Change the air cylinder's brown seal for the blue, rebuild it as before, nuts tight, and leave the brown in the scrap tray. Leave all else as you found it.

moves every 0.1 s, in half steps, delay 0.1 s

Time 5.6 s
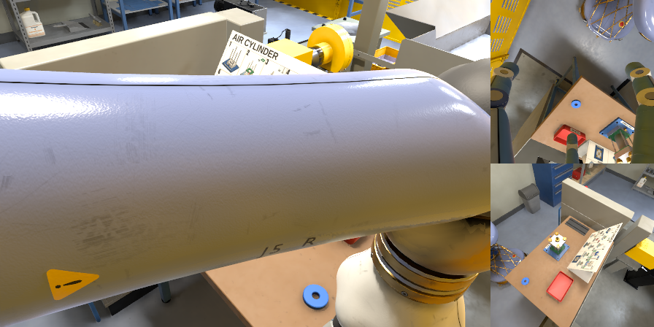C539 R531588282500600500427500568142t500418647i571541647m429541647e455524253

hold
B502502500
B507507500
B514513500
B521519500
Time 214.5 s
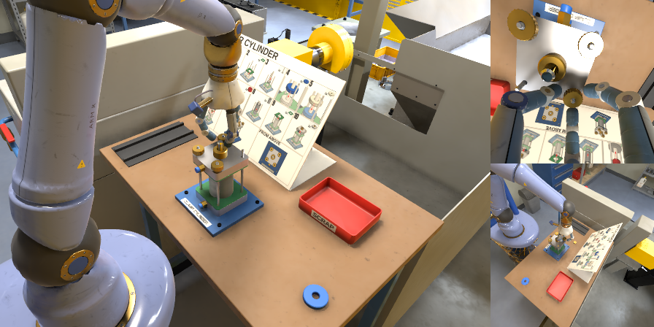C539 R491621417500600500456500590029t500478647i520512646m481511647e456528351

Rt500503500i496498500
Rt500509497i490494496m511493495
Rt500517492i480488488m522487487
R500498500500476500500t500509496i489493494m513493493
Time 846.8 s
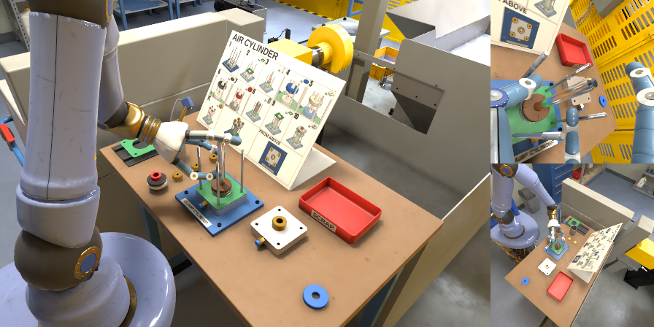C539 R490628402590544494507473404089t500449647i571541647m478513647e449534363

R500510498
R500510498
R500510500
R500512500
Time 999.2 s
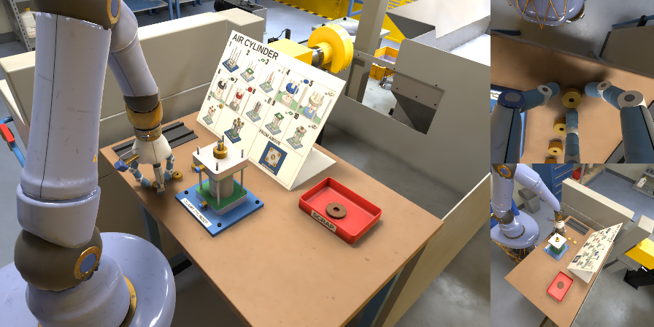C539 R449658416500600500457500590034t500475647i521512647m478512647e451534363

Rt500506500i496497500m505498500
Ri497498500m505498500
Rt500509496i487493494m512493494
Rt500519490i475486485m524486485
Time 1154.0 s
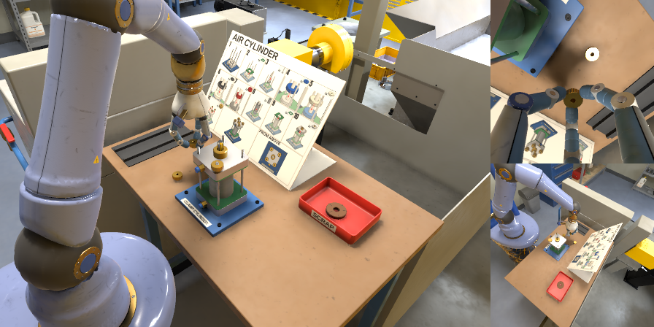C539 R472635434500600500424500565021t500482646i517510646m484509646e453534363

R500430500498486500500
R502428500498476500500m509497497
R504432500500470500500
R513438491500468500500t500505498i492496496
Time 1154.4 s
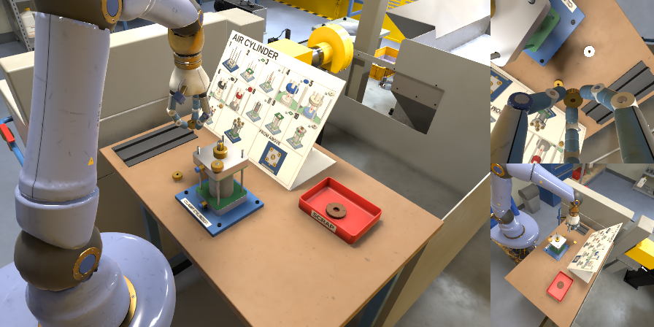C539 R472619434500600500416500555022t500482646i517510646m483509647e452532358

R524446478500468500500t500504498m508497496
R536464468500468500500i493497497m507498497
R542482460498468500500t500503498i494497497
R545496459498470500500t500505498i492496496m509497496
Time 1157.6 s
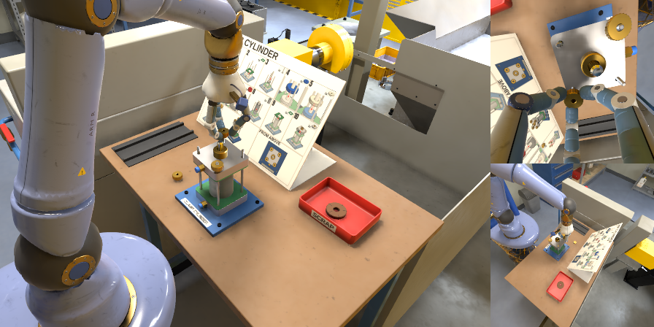C539 R492618417500600500400500508021t500483645i517510646m484509646e455530350

R498504500i488494494m513495494
R500504500t500506497i489495495m512495495
R500504500t500505497i490496495m511496495
R502504500t500505498i490496496m510496496
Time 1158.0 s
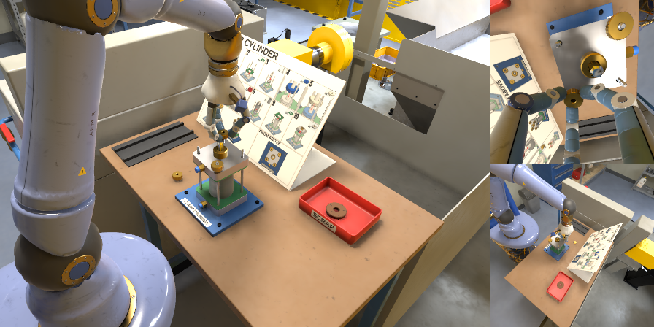C539 R492619418500600500400500507021t500483646i517510646m484509646e455530350

R502504500m511496495
R502504500t500508497i486494494m515494493
R502506500m514494493
R500506500t500506497i488495494m512495494
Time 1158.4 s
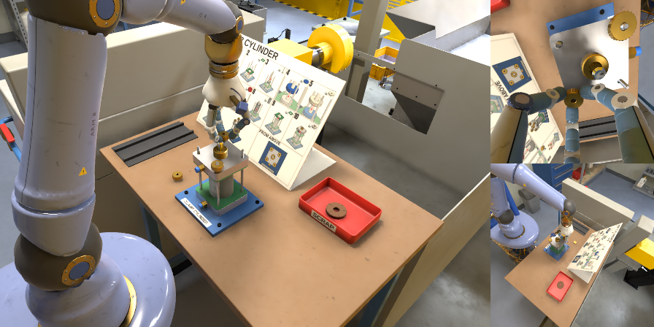C539 R492620418500600500400500507021t500483646i518510646m484510646e456530351

R500506500t500504498i489495495m511495495
R500504500t500503499i491496496m509496496
R500500500i490496496
Rt500504498i489496495m510496495
Rt500505498
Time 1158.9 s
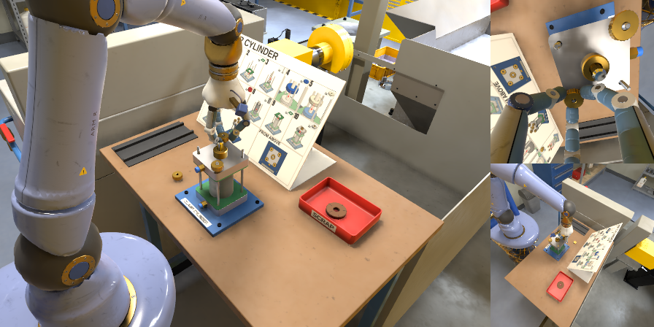C539 R492621417500600500400500507021t500483646i518510646m484509646e456530351

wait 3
R500500500500538500500t500506497i487494494m513495494
R500500500500576500500
R500500502500592500500m513494494
R500500502500594500500t500507497i485495494m513493494
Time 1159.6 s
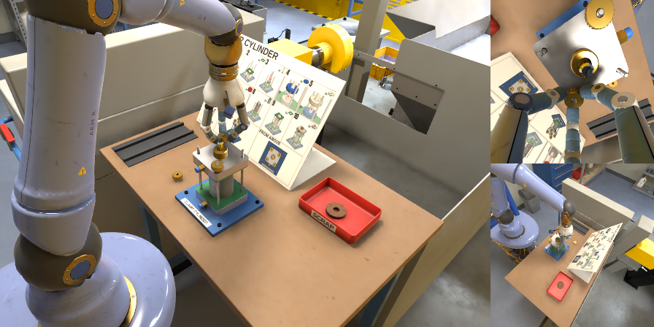C539 R492621417500600500414500552021t500483646i518509646m485510646e455530351

R500500502500592500500t500508496i483495492m514493493
R500500502500584500500t500509496m513493493
R502500502500550500500i484495493
R502500502500516500500i483495493
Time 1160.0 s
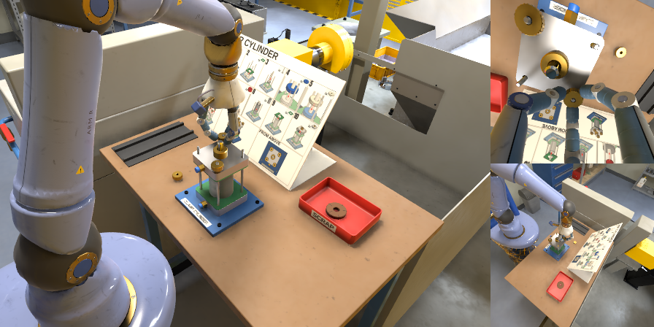C539 R492621417500600500456500590021t500483646i518509646m485509646e454530352

hold
R502500502500500500500
hold
R500500500
hold
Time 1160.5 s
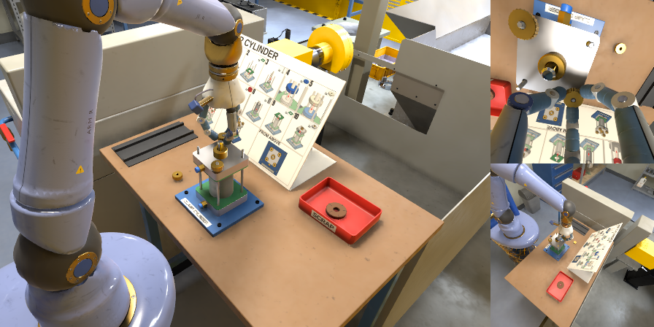C539 R492621417500600500457500590021t500483646i518509646m485509646e454530352

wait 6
Ri484495493m512494494
Rt500504498i492498497m506497497
Rt500499500i500500501m501500500
Ri501501500m499500500
Rt500499500i501501500m499501500
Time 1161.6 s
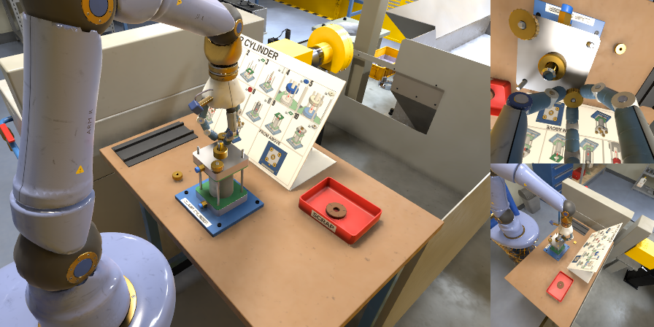C539 R492621417500600500457500590025t500481646i520510647m483509646e454530351

Rt500498500i501501499m498501500
Rt500497500i502502500m497502500
Rt500495500i504503500m496503500
Rt500495500i503502500m496502500
Ri501501500m497502500
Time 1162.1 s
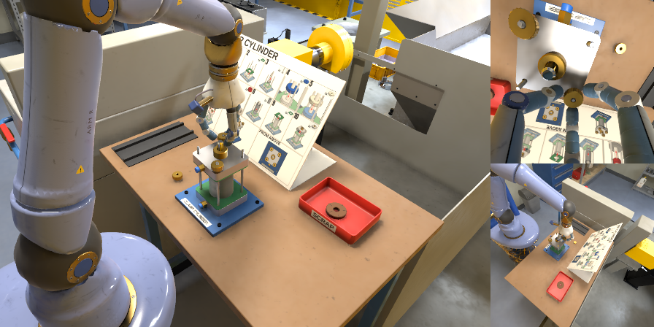C539 R492621417500600500457500590033t500476646i523513647m480512646e454530352

hold
R500498500500476500500
R500498500500438500500
R500498500500414500500
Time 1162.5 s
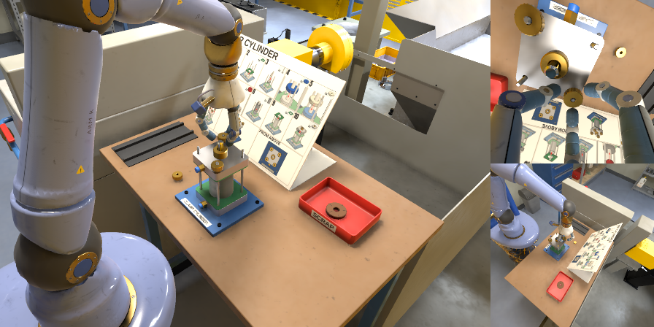C539 R492621417500600500438500578036t500474646i523513646m478513646e454530351

R498500500500406500500
R498500500500408500500
R500500500500410500500
R502500498500436500500
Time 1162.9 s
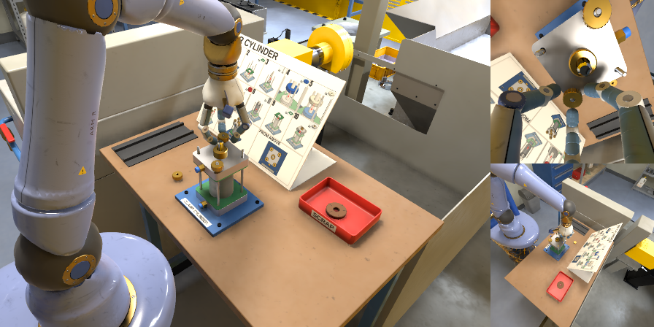C539 R492621417500600500402500519036t500474646i523513646m478513646e456530350

R500500500500472500500
hold
hold
Rt500499500
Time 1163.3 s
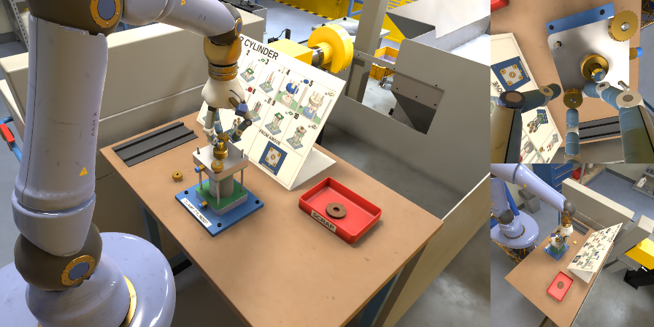C539 R492621417500600500400500507036t500474646i523513646m478513646e456530350

Rt500503500i496498500m503498500
hold
Ri496498500m503498500
Rt500503500i496498500m503498500
Rt500503501m503498501
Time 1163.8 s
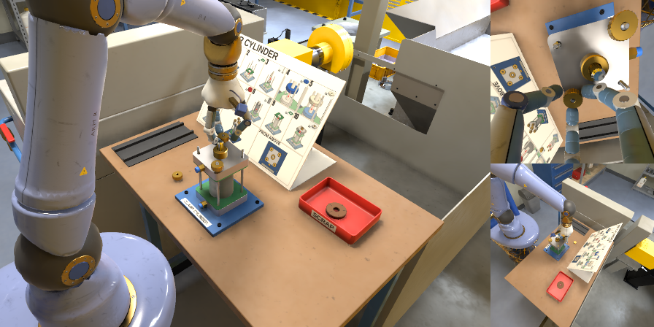C539 R492621417500600500400500507028t500478646i519511647m481511646e456530350

Rt500499500i499499499m501500500
Rt500508496i487492493m512493493
Rt500513493i481489489m518490489
R502500500500524500500t500519490i474486483m524486483
R502498498500562500500t500527484i465480471m534481473
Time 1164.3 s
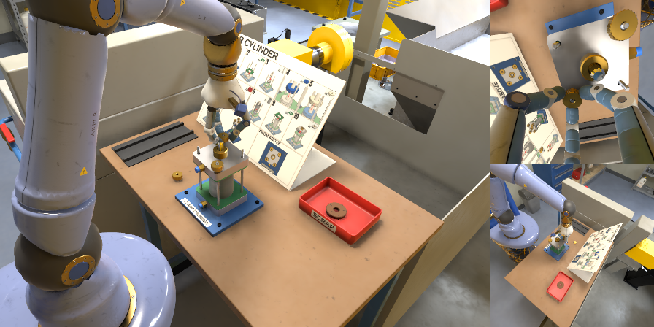C539 R492621417500600500400500510021t500481645i516509645m484509645e456530351

R502498500500586500500t500528482i463479467m535479469
R502498500500594500500i463480468m534477469
R502496500500594498500t500526483i463483469m531476471
R502496500500590498500t500525484i463485471m529475473
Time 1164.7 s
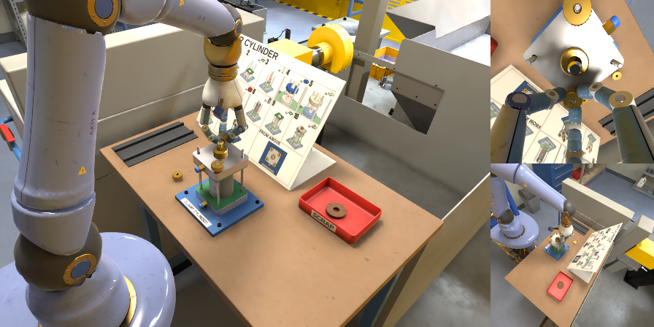C539 R492621417500600500426500567019t500483644i517505645m488512644e454530351

R502496500500566500500t500525485i463486471m528475474
R502496500500528500500
hold
R502496500502500500500t500524485i463487472m528475474
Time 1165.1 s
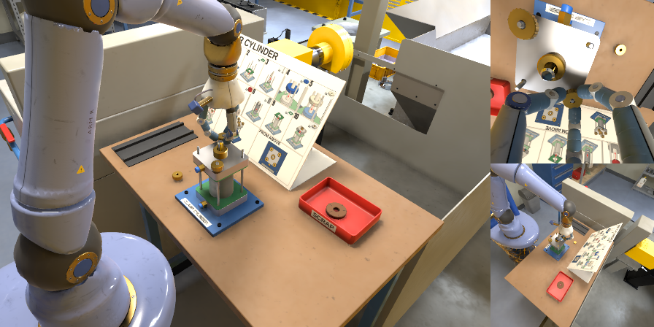C539 R491621417500600499457501590019t500483644i517506645m487511644e454530352

Ri464487473m527475475
Rt500523486i465486474m528478476
Rt500512494i482493490m514488491
Rt500501500i500499500m501500500
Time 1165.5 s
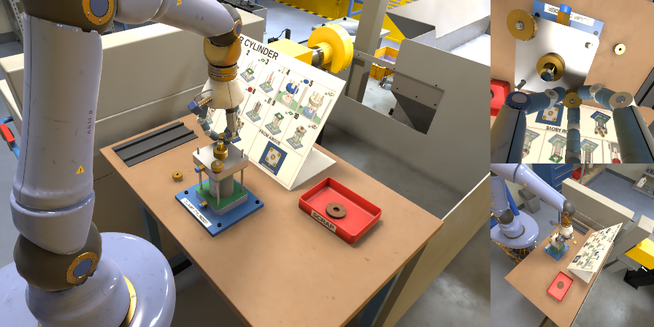C539 R491621417500600500457500590019t500482644i516507645m486511645e454530351

R502498500t500499500i501500500m500501500
Rt500499500i501500500m500501500
Rt500499499i501501499m499501499
Rt500498499m498501499
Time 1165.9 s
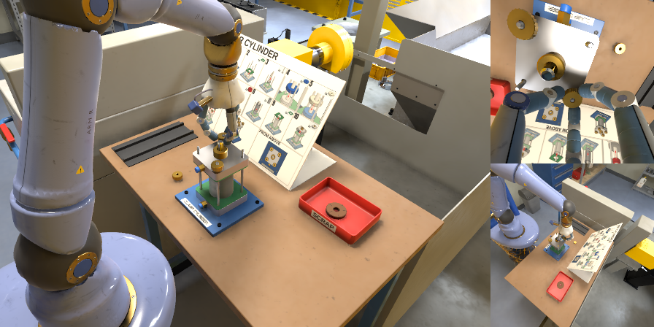C539 R491621417500600500457500590025t500479645i519508646m485512645e454530351

hold
Rt500499500
R500500500500476500500t500501500
R500500498500440500500
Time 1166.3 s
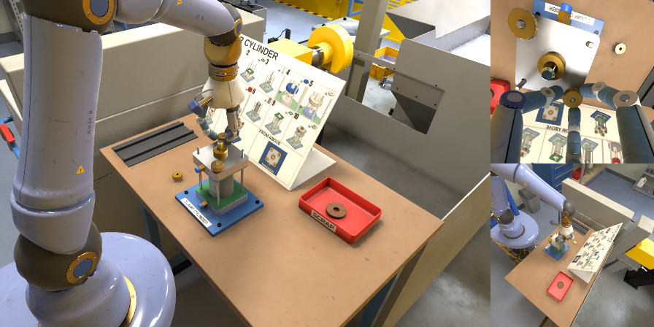C539 R492621417500600500450500587027t500478644i520509645m483513645e454530351

R500500498500416500500
R500500500500406500500
R500500502500406500500
R500498500500410500500t500499501i502501501m499500501
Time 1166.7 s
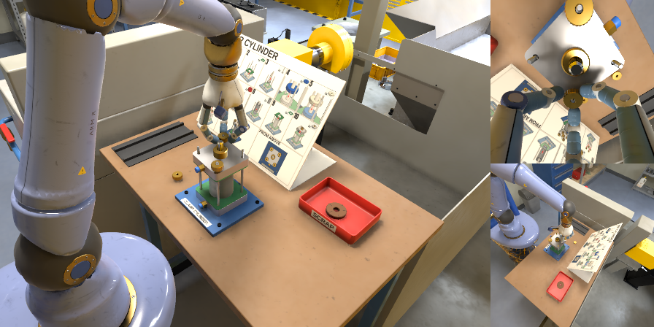C539 R492621417500600500407500536027t500479644i520509645m483513645e456530351

R500498500500434500500
Rm499500501
R500500500500494500500t500498501i501502501m497500501
Rt500497501i501503500
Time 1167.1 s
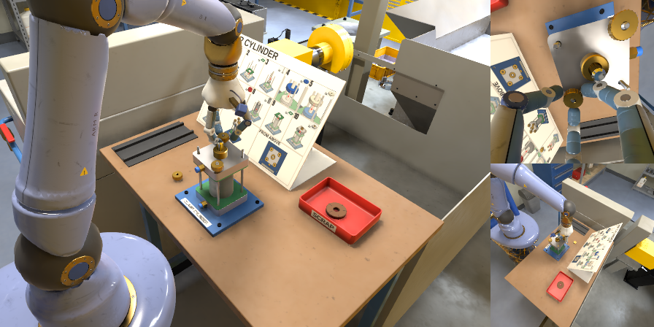C539 R492621417500600500400500507030t500478645i522510646m481513646e456530350

Ri499502501m498499501
Rt500503501i496499500m502497500
Rt500503501m503497500
Rt500504500i496498500m504497500
Rt500505498i493496497m506496497
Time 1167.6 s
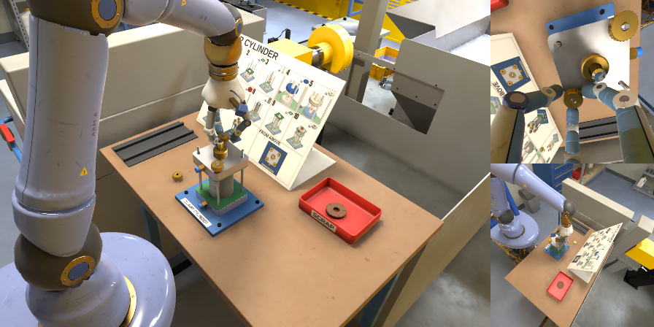C539 R492621417500600500400500507027t500479647i519510647m482511646e456530350

Rt500515493i481489489m518489490
Rt500522488i471484480m528484481
R500498500500524500500t500518490i474486483m525486484
R500498500500562500500
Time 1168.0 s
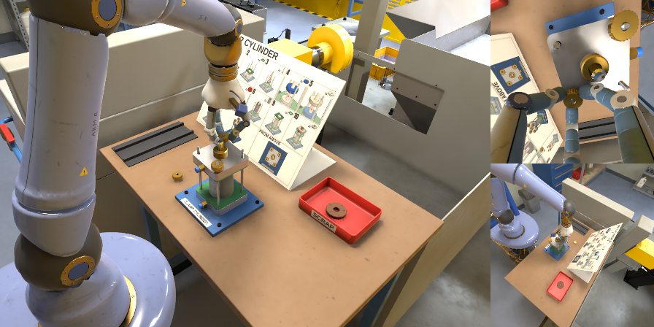C539 R492621417500600500400500510020t500483645i517508645m484509645e456530350

R500498502500586498500t500516491
R500496502500594498500i474488484
R500496502500594500500m523487485
R500498500500590500500
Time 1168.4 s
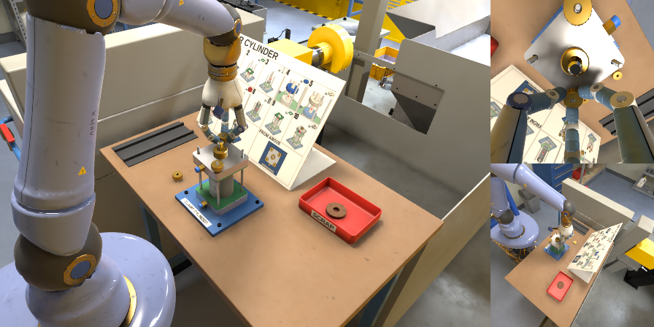C539 R492621417500600500426500568020t500483645i517507645m485509645e455530351

R500496502500564500500
R500496502500528500500
hold
Rt500518490i472489483m524487484
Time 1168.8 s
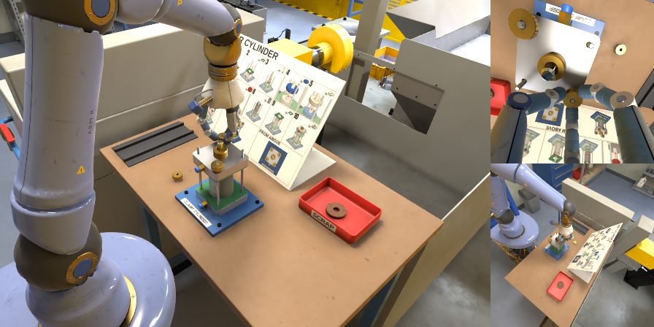C539 R491621417500600499457501590020t500483645i517507645m485508645e454530351

Rt500517491i474489484m523488485
Rt500508496i486495494m512494494
Rt500499500i500499500m500500501
Ri501500500m499500500
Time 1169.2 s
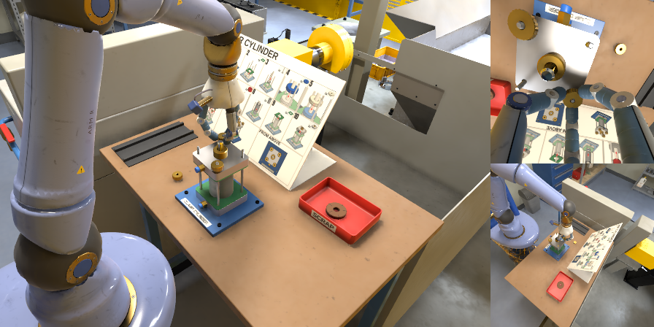C539 R491621417500600499457501590022t500481645i518508646m484509646e454530351

Rt500499500i501501500m499501500
Rt500499499i501501499m499501499
Rt500498499i502502499m498502499
Rt500498500
Rm498501500
R500500500500476500500t500498501i501502501m497502501
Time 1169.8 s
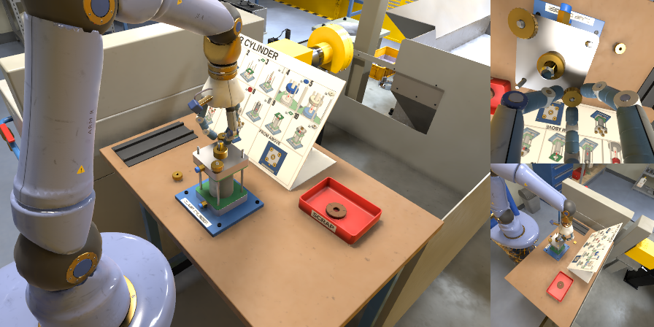C539 R491621418500600500457500590028t500478645i521510645m481510645e454530351

R500500500500440500500t500498501i501502501
R500500500500416500500t500497501i501502501m497502501
R500500498500406500500
R500500498500406500500i501501500
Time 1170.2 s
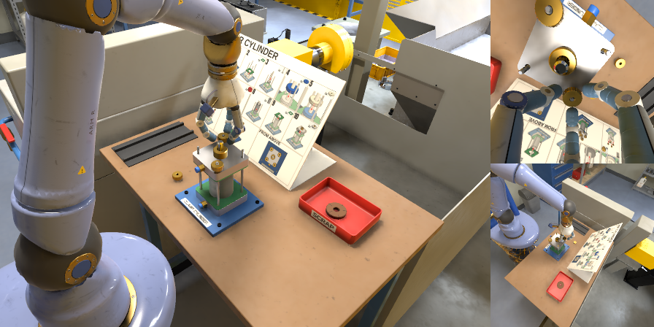C539 R492621418500600500420500560033t500475646i522512646m479512646e455530351

R500500498500410500500
R500500500500436500500i500501500
R500500500500472500500
hold
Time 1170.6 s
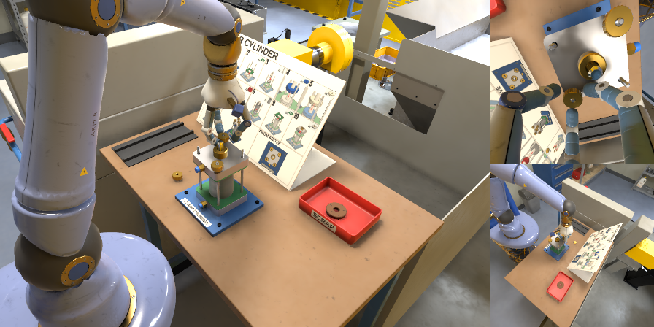C539 R492621418500600500400500508035t500475646i522513646m478513646e456530350

R500500500500500500500
hold
Rt500504500i496498500m503498500
hold
Rt500504500i496498500m504498500
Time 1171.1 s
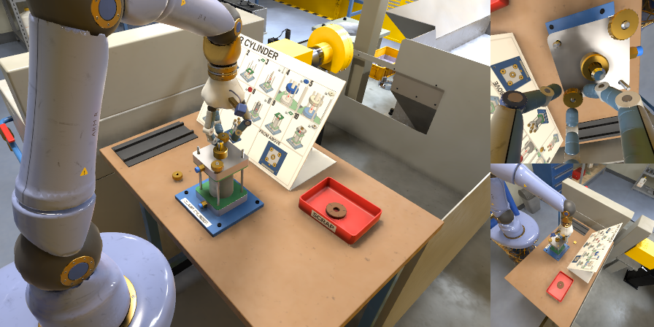C539 R492621418500600500400500507030t500477646i520512646m480511646e456530350

Rt500504500i497498500m504498500
Rt500505498i494496497m506497497
Rt500516492i479488488m520489488
Rt500517491i478487486m520488487
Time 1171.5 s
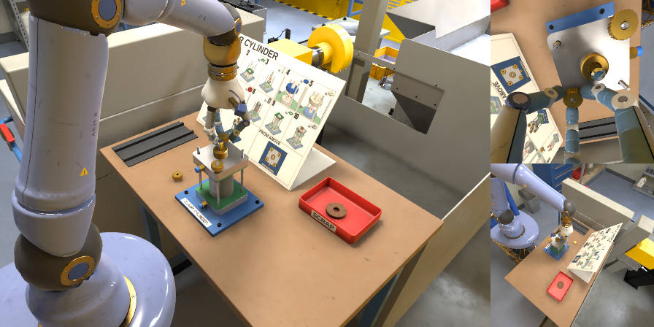C539 R492621418500600500400500508021t500482645i517510646m484509645e456530350

Rm519489489
R500498500500524500500t500517492i477486486m520488488
R500498500500562500500t500518491i477486485m521488487
R500498500500586500500
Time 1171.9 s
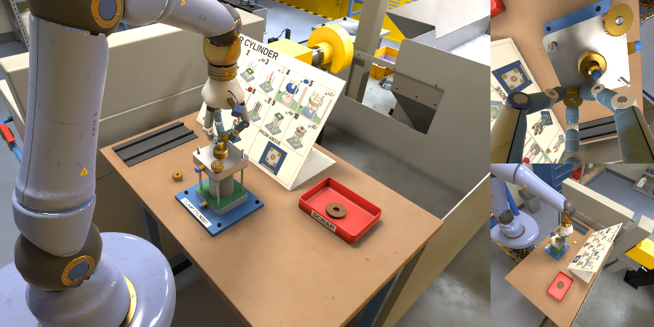C539 R492621418500600500404500529020t500482645i516510645m485509644e456530351

R500498500500592500500t500520489i474484482m523487484
R500498500500592500500t500522488i472483480m525485483
R500498500500590500500t500524486i470482477m527484480
R500498500500566500500t500523486i470482478m526485481
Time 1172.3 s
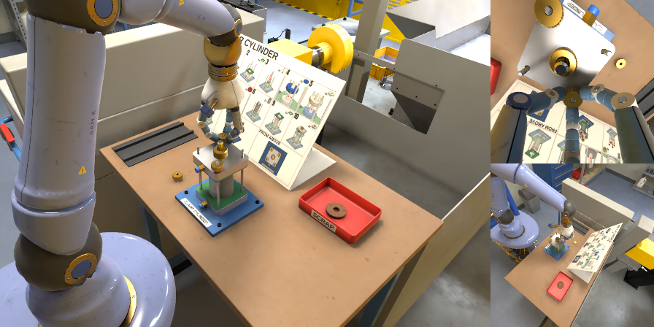C539 R492621417500600499446501584019t500482645i516510645m486508644e455530351

R500498500502530500500t500523487i471482479
Rt500520489i474484482m522487485
Rt500515492i480487487m517491490
hold
hold
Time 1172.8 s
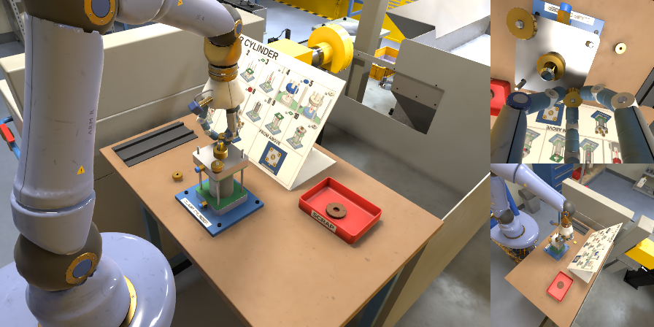C539 R492621418500600500457500590020t500482645i516509645m485508644e454530351

Rt500517492i479487487
Rt500517491i478486486m518490489
R500498502
hold
Rt500518490i477486485m519489488
Rt500521488i474484482m522488485
Rt500516492i480488488m517491490
Rt500505498i494496497m505497497
Rt500499500i501500500m499500500
Rt500499500i501501500m499501500
Rt500499500i501501500m499501500
Rt500498500i501501500m498501500
Ri502501500m498501500
Rt500498499
Rm498501500
Rt500498500i501501500m497502501
R500500498498490500500t500498501i502501500m497502501
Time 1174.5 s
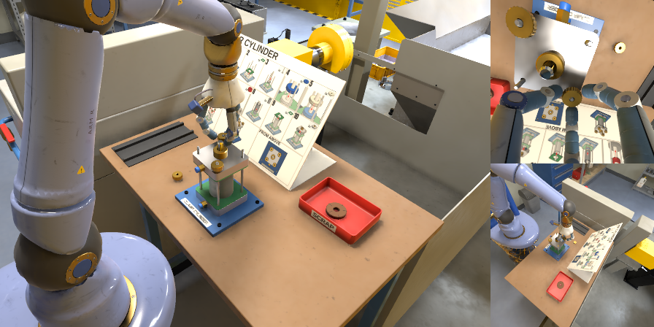C539 R491621418500600500457500590029t500476645i520511646m481510645e454530351

R498500498498458500500m497502501
R500498498500426500500i501501501m498502501
R500498498502410500500
R500500498500406500500
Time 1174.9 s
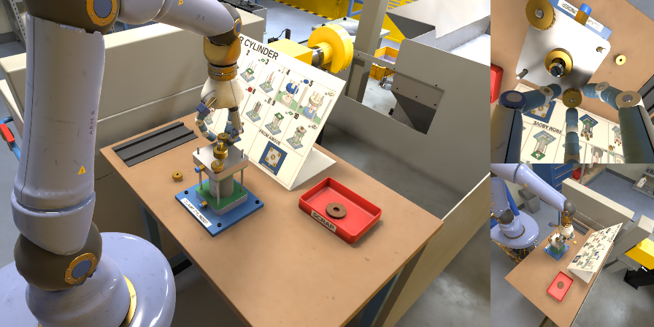C539 R492621417500600500426500567034t500475646i522512646m478512646e455530351

R500500498500408500500
R500500500500420500500
R500498500500452500500
Rt500499500
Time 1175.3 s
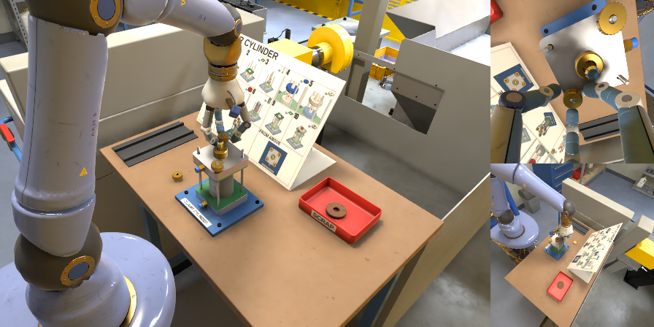C539 R492621417500600500401500510035t500475646i522513647m478513646e456530350

hold
hold
Rt500503501i497498500m502499501
Rt500504500i495497499m504498500
Rt500505500i495497500m504497500
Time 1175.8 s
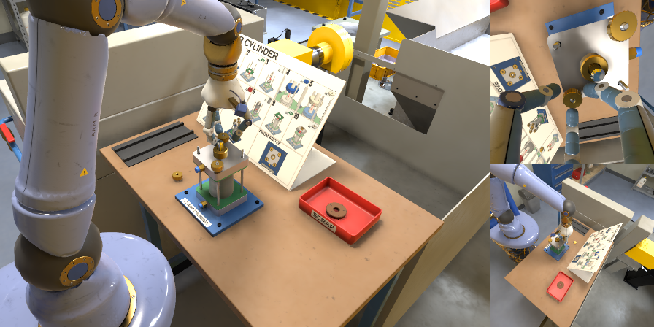C539 R492621417500600500400500507033t500475647i521512647m479512647e456530350

Rt500501499i498499499m502499499
Rt500511495i486492493m514492493
Rt500523488i473484481m528484481
Rt500531481i463479468m538478468
